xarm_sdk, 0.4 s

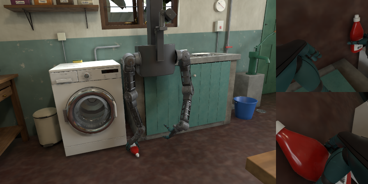R 7 -260 23, -24 9 -97, 4 -99 -10, 96, tips 15 -12 123, 21 106 124, 3 107 125, -12 107 121. L 100 34 207, -90 -43 -6, -15 16 98, 96, tips 15 12 123, 21 -106 124, 4 -106 125, -13 -107 122. Base. Camera 1440 -534 1023, -93 23 -28, 25 97 -5
right.set_servo_cartesian([6.6, -260.0, 23.1, -174.1, 13.6, 3.5])
right.set_gripper_position(850)
right.move_thumb(15.0, -12.1, 123.1)
right.move_index(21.2, 105.8, 123.9)
right.move_middle(3.5, 106.6, 125.1)
right.move_ring(-12.5, 106.7, 121.4)
left.set_servo_cartesian([99.6, 33.8, 206.9, 93.7, -12.0, -65.2])
left.set_gripper_position(850)
left.move_thumb(15.1, 12.0, 123.1)
left.move_index(21.1, -105.7, 124.2)
left.move_middle(4.0, -106.2, 125.3)
left.move_ring(-12.5, -106.9, 121.5)
base.move(0.0, 0.0, 0.0)

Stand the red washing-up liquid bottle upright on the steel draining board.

right.set_servo_cartesian([5.4, -260.8, 23.1, -174.1, 13.7, 3.4])
right.move_thumb(15.0, -11.9, 123.3)
right.move_index(21.1, 106.0, 123.8)
right.move_middle(3.5, 106.8, 125.1)
right.move_ring(-12.9, 106.0, 121.4)
left.set_servo_cartesian([99.3, 33.9, 200.9, 93.7, -12.0, -65.2])
base.move(0.0, -0.1, 0.0)
